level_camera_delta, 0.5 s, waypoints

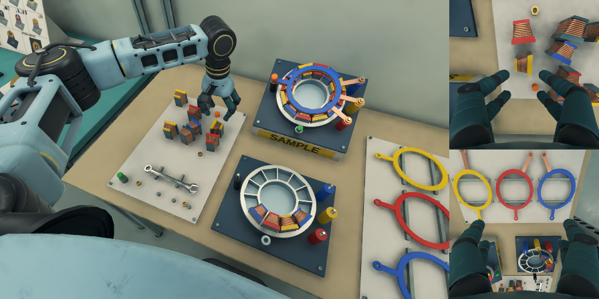R 450 312 135, 0 100 0, -38 0 -93, 112, tips 19 -66 131, 19 66 131, -19 66 131, -19 -66 131. L -18 464 450, 0 100 0, -93 0 36, 42, tips 19 29 131, 19 -29 131, -19 -29 131, -19 29 131. Base. Camera 1443, 0 83 55, 100 0 0

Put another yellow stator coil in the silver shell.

R500500500i500500500 L501550498500499500501t500500500i500500500m500500500r500500500 B500500500
